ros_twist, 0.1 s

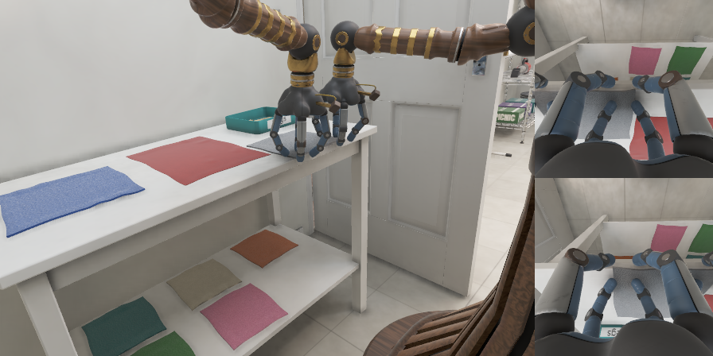R 517 -128 818, 12 -2 -99, 71 70 7, 53, tips 0 -35 178, 35 0 179, -3 38 179, -37 3 180. L 519 45 818, 12 0 -99, -69 72 -8, 53, tips 0 35 179, 35 0 179, -4 -38 180, -38 -3 180. Camera -125 718 1107, 71 -60 -36, -67 -74 -9

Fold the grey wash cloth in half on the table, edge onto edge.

right_twist: {linear: {x: -0.034, y: 0.000, z: -0.018}, angular: {x: -0.02, y: -0.72, z: 0.00}}
right_gripper: {position: 0.052}
right_thumb: {thumb_x: 0.000, thumb_y: 0.000, thumb_z: 0.000}
right_index: {index_x: 0.000, index_y: 0.000, index_z: 0.000}
right_middle: {middle_x: 0.006, middle_y: -0.014, middle_z: 0.001}
right_ring: {ring_x: 0.000, ring_y: 0.000, ring_z: 0.000}
left_twist: {linear: {x: -0.033, y: 0.002, z: -0.026}, angular: {x: -0.01, y: -0.67, z: 0.02}}
left_gripper: {position: 0.051}
left_thumb: {thumb_x: 0.000, thumb_y: 0.000, thumb_z: 0.000}
left_index: {index_x: 0.000, index_y: 0.000, index_z: 0.000}
left_middle: {middle_x: 0.016, middle_y: 0.010, middle_z: 0.002}
left_ring: {ring_x: 0.014, ring_y: 0.019, ring_z: -0.004}
